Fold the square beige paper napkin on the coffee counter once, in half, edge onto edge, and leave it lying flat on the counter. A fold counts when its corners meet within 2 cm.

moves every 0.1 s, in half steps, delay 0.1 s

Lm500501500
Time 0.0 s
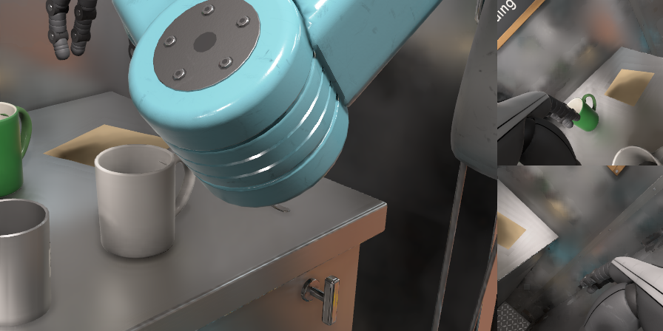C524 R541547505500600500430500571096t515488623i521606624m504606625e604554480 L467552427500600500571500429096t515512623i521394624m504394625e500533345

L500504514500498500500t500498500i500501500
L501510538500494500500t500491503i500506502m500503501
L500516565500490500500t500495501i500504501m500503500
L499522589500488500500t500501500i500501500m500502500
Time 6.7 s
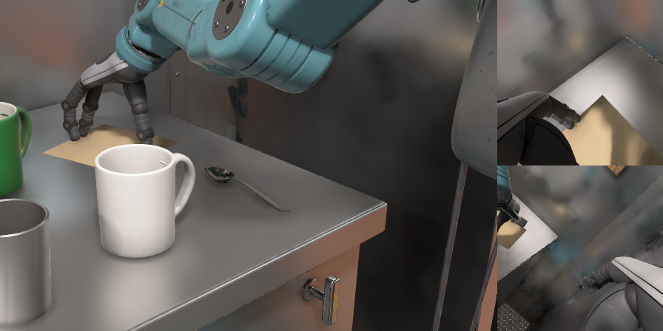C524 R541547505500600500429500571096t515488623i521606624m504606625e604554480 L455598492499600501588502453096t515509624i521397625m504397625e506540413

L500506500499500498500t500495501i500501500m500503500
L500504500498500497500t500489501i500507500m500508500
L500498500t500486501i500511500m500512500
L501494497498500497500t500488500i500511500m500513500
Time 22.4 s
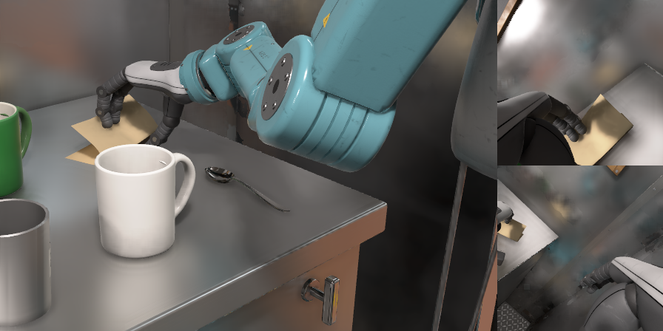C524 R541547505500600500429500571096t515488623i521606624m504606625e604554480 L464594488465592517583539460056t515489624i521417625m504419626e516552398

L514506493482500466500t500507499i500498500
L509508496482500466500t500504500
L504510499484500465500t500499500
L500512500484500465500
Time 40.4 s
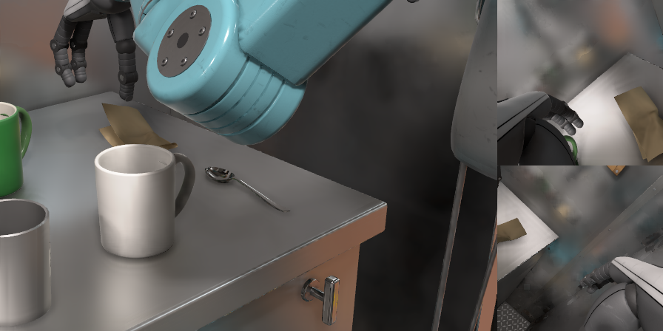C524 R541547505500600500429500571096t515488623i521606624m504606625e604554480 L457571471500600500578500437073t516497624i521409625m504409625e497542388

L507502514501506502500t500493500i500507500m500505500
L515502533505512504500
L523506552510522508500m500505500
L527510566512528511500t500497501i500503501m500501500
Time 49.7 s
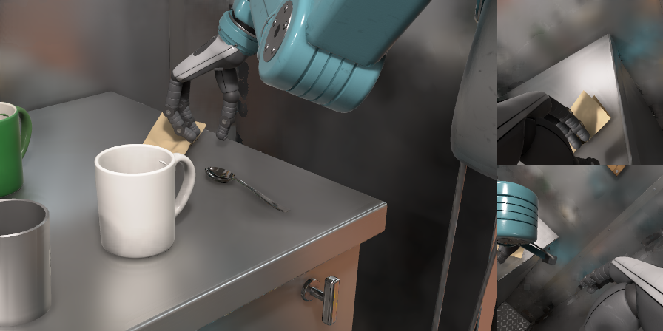C524 R541547505500600500430500571096t515488623i521606624m504606625e604554480 L487596494507600498597493478024t515473625i521434625m504433625e517545416

L497516502
hold
L503496498
L507486503
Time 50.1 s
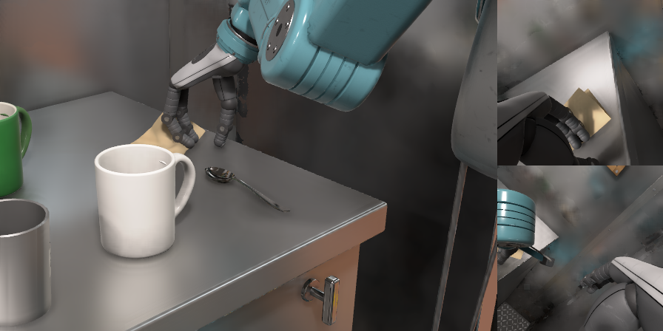C524 R541547505500600500429500571096t515488623i521606624m504606625e604554480 L487597494507600498597493478024t515473625i521434625m504434625e517545416

L513476530e499482527
L519474554e496464551
L513492544e493468540
L499514517e492484517
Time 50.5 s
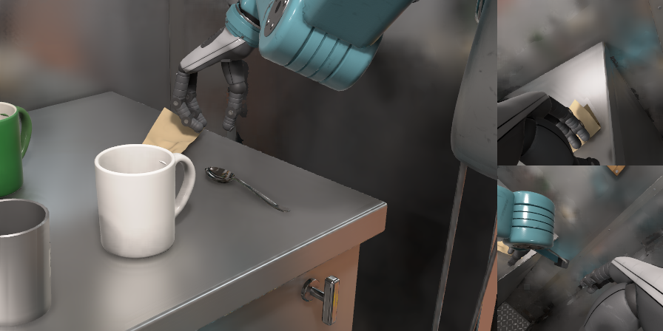C524 R541547505500600500430500571096t515488623i521606624m504606625e604554480 L490593502507600498597493478024t515473625i521434625m504434625e516540423

L494522502e493492504
L494520499e494494502
L496514501e494494502
L498508501e493496500
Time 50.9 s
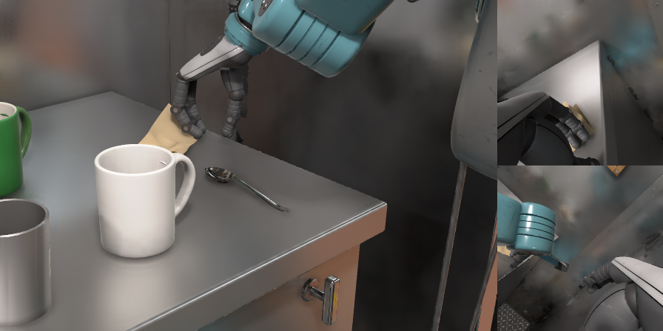C524 R541547505500600500430500571096t515488623i521606624m504606625e604554480 L489597502507600498597493478024t515473625i521435625m504434625e515539424

L502496499e491496497
L505484497e488498493
L511468495e486500490
L515458490
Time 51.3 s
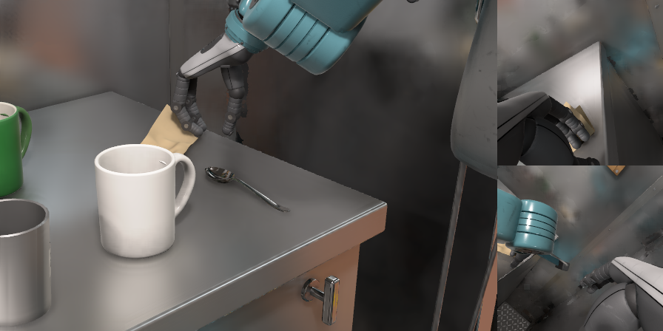C524 R541547505500600500430500571096t515488623i521606624m504606625e604554480 L490594502507600499597493478024t515473625i521434625m504434625e513538423

L512456482
L506462479
L502478484
hold
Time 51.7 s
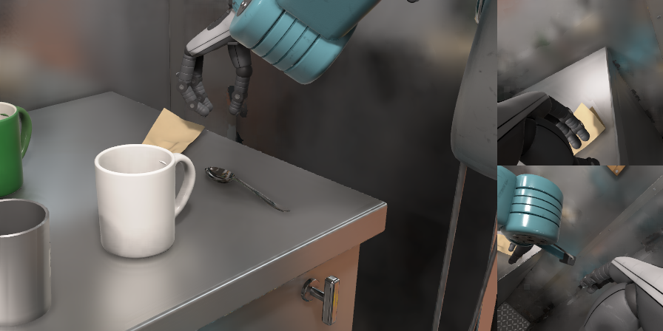C524 R541547505500600500429500571096t515488623i521606624m504606625e604554480 L491586498507600499597493477024t515473625i521434625m504434625e510539420

hold
hold
L487520480
L476538456
L472534444
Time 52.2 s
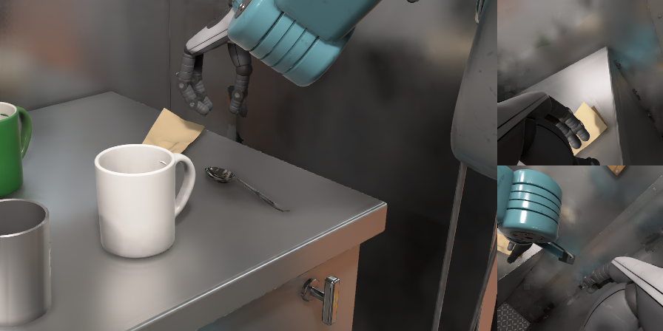C524 R541547505500600500429500571096t515488623i521606624m504606625e604554480 L490589495507600498597493478024t515473625i521434625m504434625e509541415

L477518448
L484516469
L491522489
L494524499
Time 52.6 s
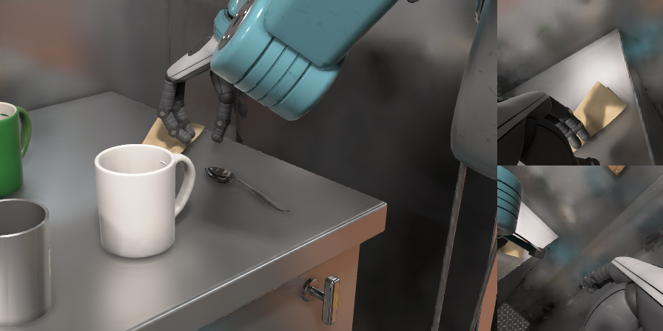C524 R541547505500600500430500571096t515488623i521606624m504606625e604554480 L485594487507600499597493477024t515473625i521434625m504434625e507544408

L497520502
L498516501
hold
L502496499
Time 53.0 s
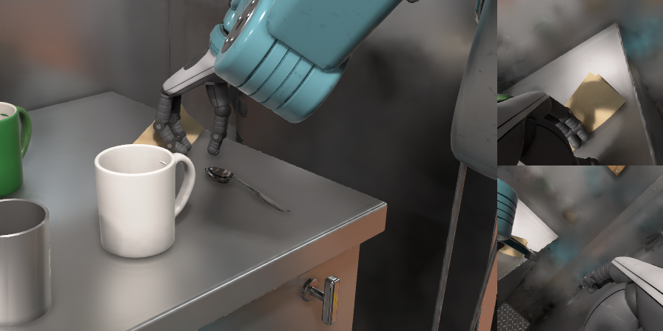C524 R541547505500600500429500571096t515488623i521606624m504606625e604554480 L485597487507600498597493478024t515473625i521435625m504434625e508544408

L504486495
L501476473
L495476453e478502452
L492494462
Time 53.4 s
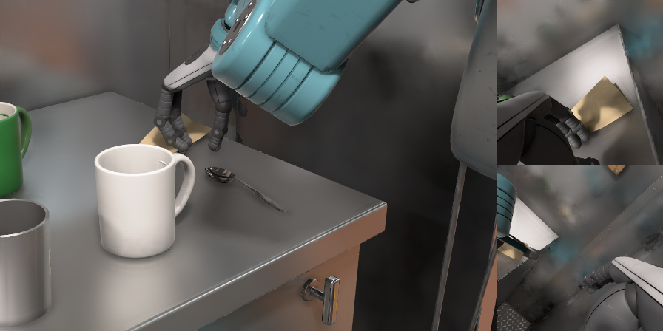C524 R541547505500600500429500571096t515488623i521606624m504606625e604554480 L485594483507600498597493478024t515473625i521434625m504434625e505545403

L493514486
L496524501
L495520503
L496514501
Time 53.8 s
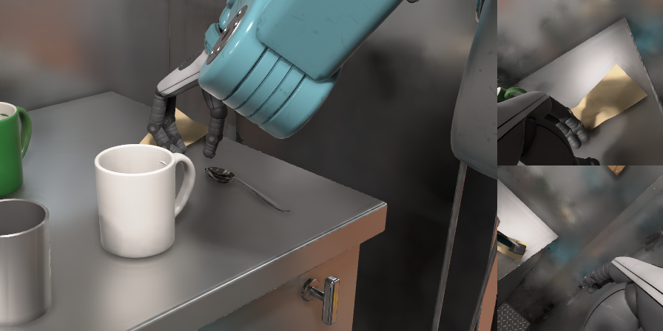C524 R541547505500600500430500571096t515488623i521606624m504606625e604554480 L483596480507600498597493478024t515473625i521434625m504434625e505545402

L499508498
L503496498
L506484498
L511468498
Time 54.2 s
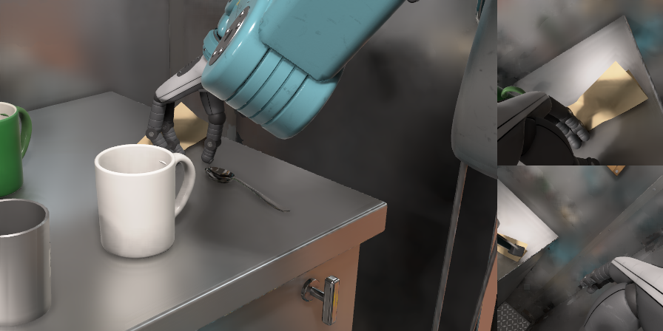C524 R541547505500600500430500571096t515488623i521606624m504606625e604554480 L484597480507600498597493477024t515473625i521434625m504434625e505545401

L516456494
L516446487
L512442478
L504442463
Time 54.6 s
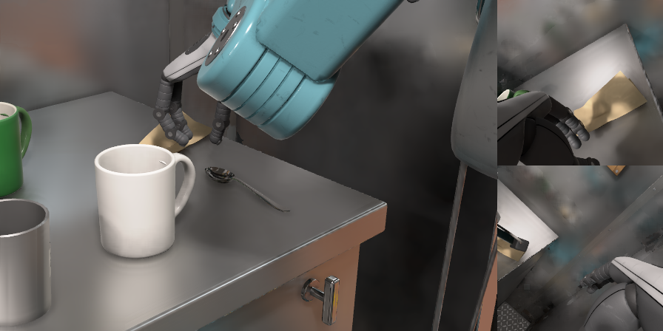C524 R541547505500600500429500571096t515488623i521606624m504606625e604554480 L486587478507600499597493478024t515473625i521434625m504434625e504545399

L498448446e472492458
L491458436
L489472437
L492486460
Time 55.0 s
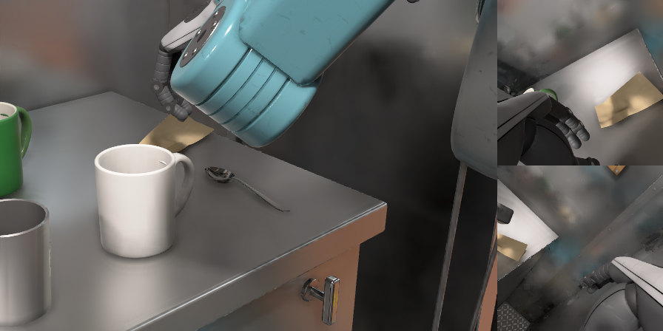C524 R541547505500600500429500571096t515488623i521606624m504606625e604554480 L486577467507600499597493477024t515473625i521434625m504434625e499544389

hold
hold
hold
hold
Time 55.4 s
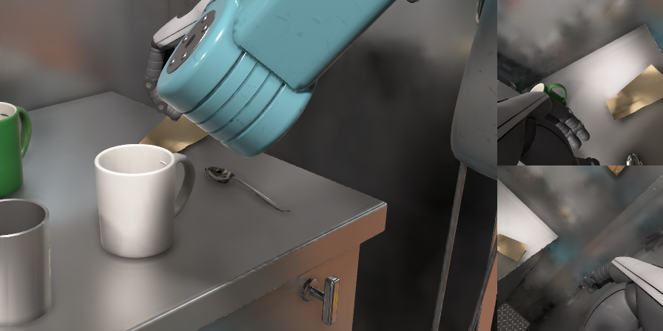C524 R541547505500600500430500571096t515488623i521606624m504606625e604554480 L485576463507600498597493478024t515473625i521434625m504434625e498543387

L497500507500510500500
L494502513500520500500
L489502519500530500500
L487502523500536500500
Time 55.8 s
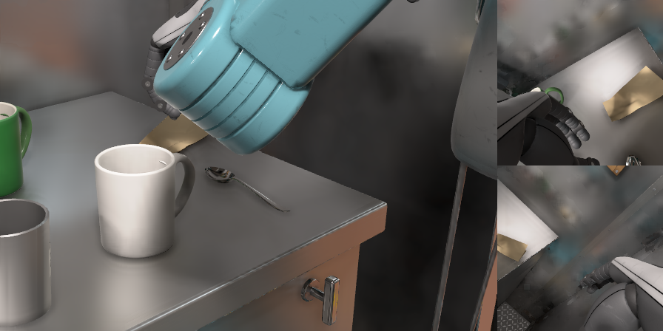C524 R541547505500600500430500571096t515488623i521606624m504606625e604554480 L484576465507600498595493468024t515473625i521434625m504434625e497542387

L486504526500538500500
L489504527500538500500
L488504525502538499500
L488504525502538499500
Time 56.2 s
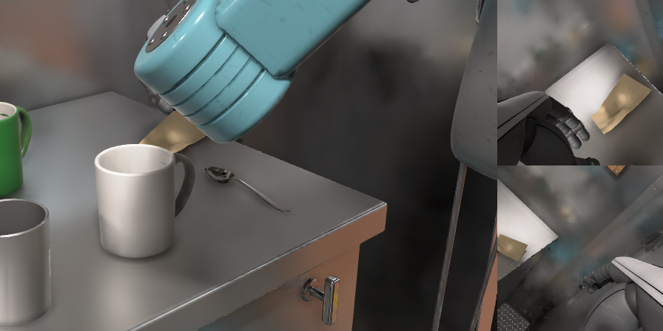C524 R541547505500600500429500571096t515488623i521606624m504606625e604554480 L482577471506600495582493444024t515473625i521434625m504434625e493539386

L488506525501538502500
L489506527501538502500
L491508526500538500500
L491508526502538499500
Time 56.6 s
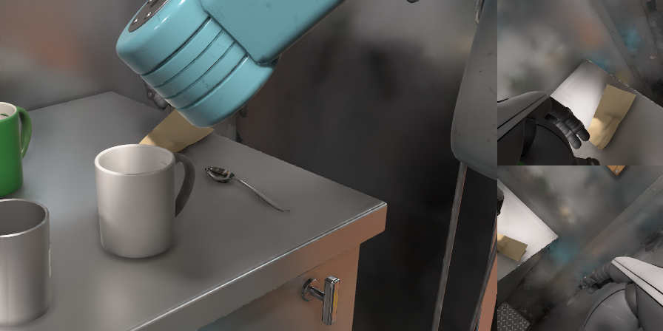C524 R541547505500600500430500571096t515488623i521606624m504606625e604554480 L479578476504600494563493423024t515473625i521434625m504434625e491536387

L491508526502538499500
L491508526500538500500
L492512524500540500500
L492512524500540500500
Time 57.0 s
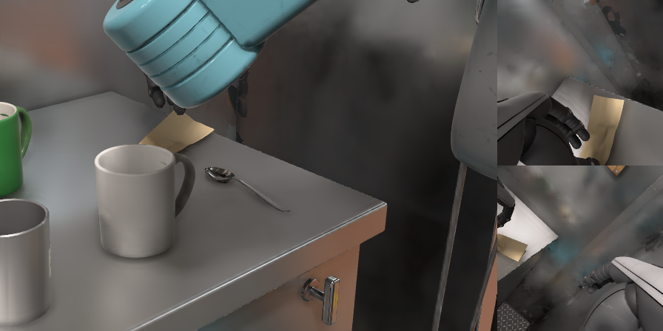C524 R541547505500600500430500571096t515488623i521606624m504606625e604554480 L477580481503600493539493408024t515473625i521434625m504434625e488533390

L494514523500538500500
L497514524500538500500
L498516523502538499500
L497518521502538499500
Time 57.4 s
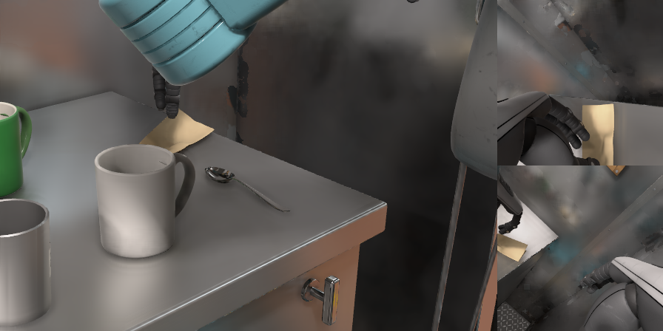C524 R541547505500600500430500571096t515488623i521606624m504606625e604554480 L476583486501600493512493401024t515473625i521434625m504434625e488531396

L499520520501540502500
L502522518501538502500
L504520517500534500500
L503520512500528500500
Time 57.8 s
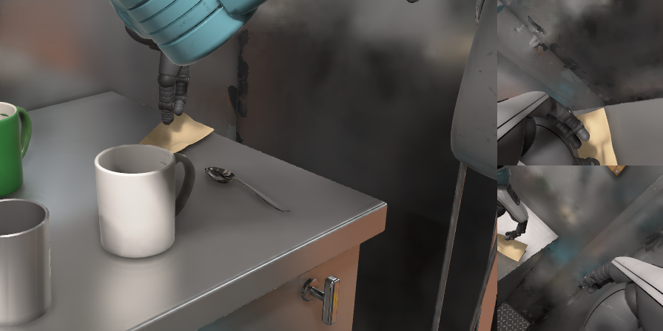C524 R541547505500600500430500571096t515488623i521606624m504606625e604554480 L476587490499600493484493401024t515473625i521434625m504434625e489529403

L502526506500516500500
L500536500
L502536499
L500530500
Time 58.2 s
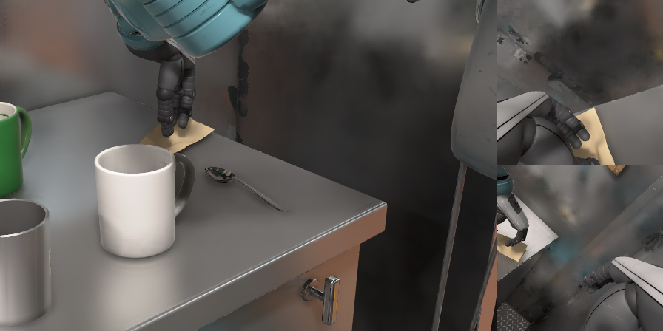C524 R541547505500600500430500571096t515488623i521606624m504606625e604554480 L476593491499600493474493404024t515473625i521434625m504434625e491530407

L500522500
L500514500
hold
L499504498
